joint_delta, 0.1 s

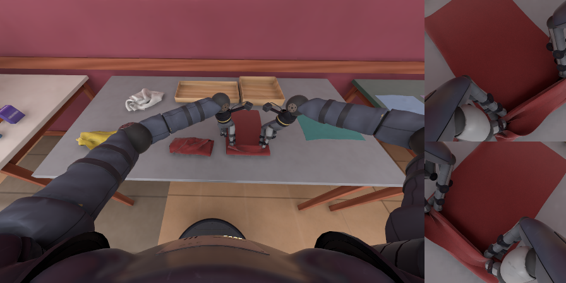R joints 84 52 -105 91 97 -60 35, 494 -237 37, -58 20 -79, 81 14 -57, 1, tips 15 38 124, 24 53 126, 6 55 124, -10 42 58, -22 41 53. L joints 66 4 -77 67 70 -78 55, 510 -95 31, -60 -15 -79, -80 20 57, 2, tips 16 -37 125, 24 -53 126, 7 -55 126, -10 -41 61, -21 -40 55. Torso joints 682. Base. Head 0 54. Camera 123 0 583, 58 0 -81, 0 -100 0

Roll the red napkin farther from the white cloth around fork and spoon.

R501500501500501499499533t500484500i501519499m500516501r500498505l501498506 L502499501499501499499531t500515499i500482500m500483499r500502504l500500503 B500500500
